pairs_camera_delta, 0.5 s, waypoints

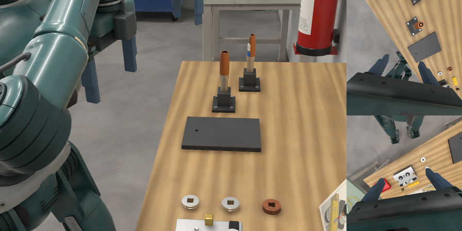R -100 -61 746, 4 86 51, 41 -48 77, 110. L 39 -270 1227, 4 86 51, 62 38 -69, 79. Base. Camera 695, -4 -86 -51

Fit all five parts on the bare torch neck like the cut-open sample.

done
